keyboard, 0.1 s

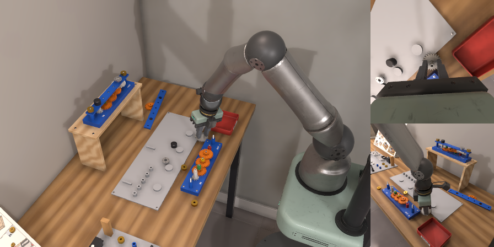R 51 1007 1041, -15 99 6, 89 10 45, 24. Camera 1025, -1 67 74, 100 2 0

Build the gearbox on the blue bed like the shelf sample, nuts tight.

> x23
